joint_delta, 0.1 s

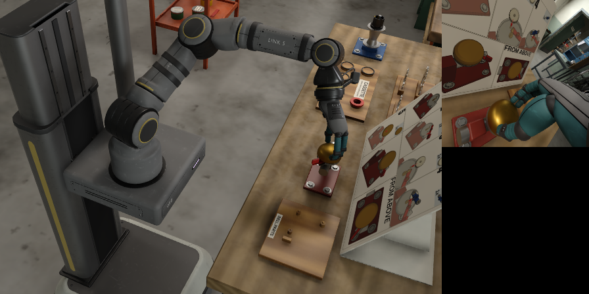R joints -77 56 -89 81 26 72 57, 519 127 109, 0 0 -100, 54 -84 0, 42, tips 13 12 105, 18 66 105, 4 67 106. Torso joints 427. Base. Camera 561 -701 855, -26 67 -70, 92 40 4

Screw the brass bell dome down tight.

R630567512306515731729485t499502500i500498499m500495500 B500500500
